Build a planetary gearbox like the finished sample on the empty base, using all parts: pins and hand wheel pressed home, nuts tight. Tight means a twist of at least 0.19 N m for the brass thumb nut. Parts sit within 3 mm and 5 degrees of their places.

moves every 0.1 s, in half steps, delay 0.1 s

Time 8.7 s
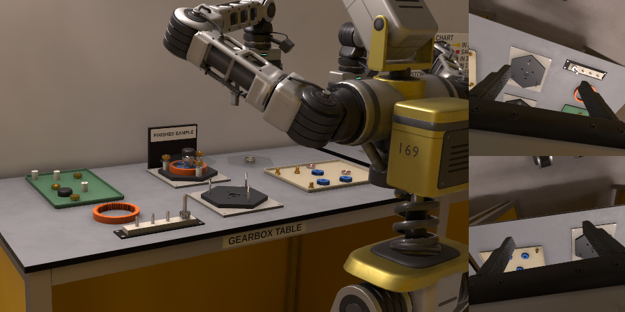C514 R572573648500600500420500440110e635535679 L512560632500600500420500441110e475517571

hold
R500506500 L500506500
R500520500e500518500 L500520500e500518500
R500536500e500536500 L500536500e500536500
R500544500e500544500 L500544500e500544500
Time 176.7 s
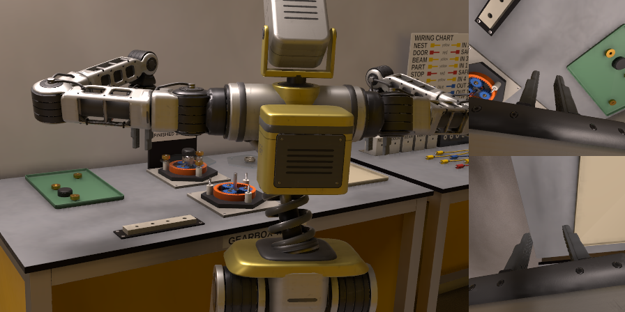C514 R601604703508599507434500575050e643566650 L439596647500600500406500534025e402557583

L500500500 B488500552
R500500500 B491500537
R503500499 B496500519
L503500503 B504499511
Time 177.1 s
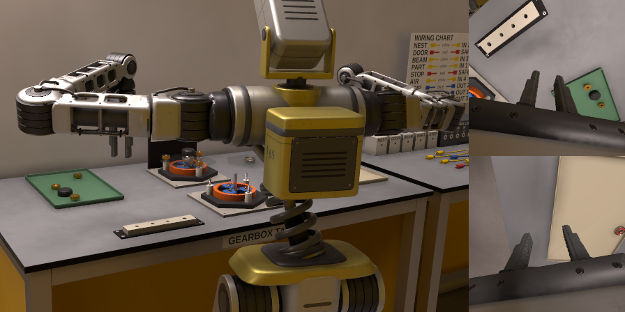C514 R585604706507599508424500565050e635566658 L432596629500600501402500521025e403557565

R504502501 L502500505 B515500521
R499502504 L499502504 B527501539
L496502500 B536502554
B540502560
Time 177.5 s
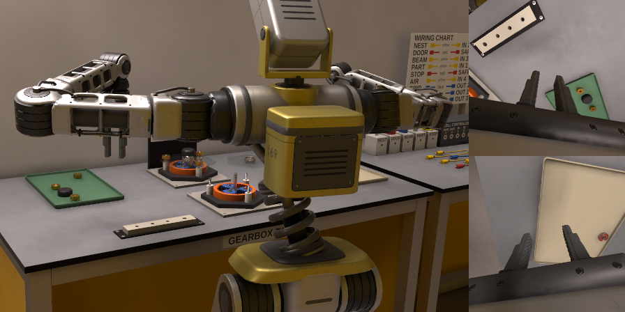C514 R571604718506599508419500558050e622566677 L426596627500600501401500513025e402557560

L500500500 B538502558
B532502549
B521501533
B509500514
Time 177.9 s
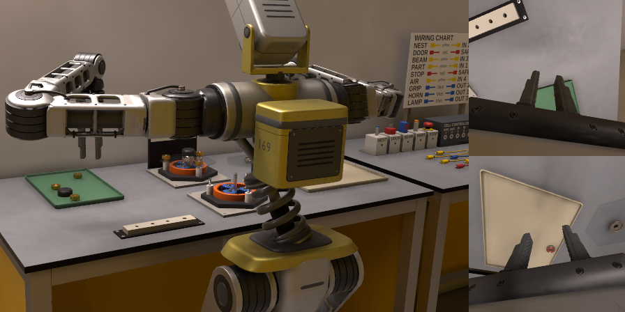C514 R542604736505599509410500545050e601566702 L413596624500600500400500497025e401557554

R505498498 L504498500
hold
hold
hold
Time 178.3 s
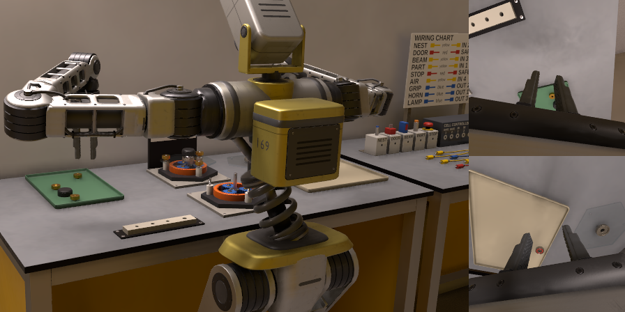C514 R540604737504599509410500544050e601566703 L413596623500600500400500495025e401557554

hold
hold
R491508518500498500500
R478518541500496500497
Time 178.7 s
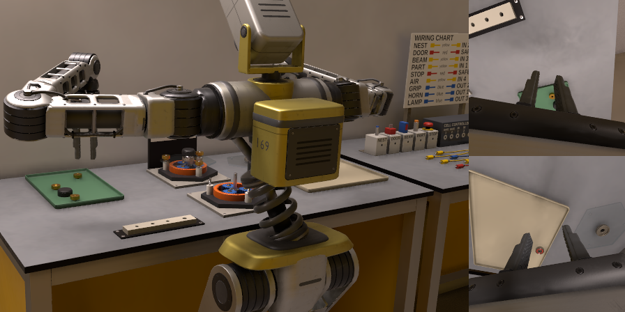C514 R539604739504599509410500543050e600566703 L413596623500600500400500495025e401557554

R465530564500492500500
R456536582502490501500
R451540588502490501500
R450542590502490501500
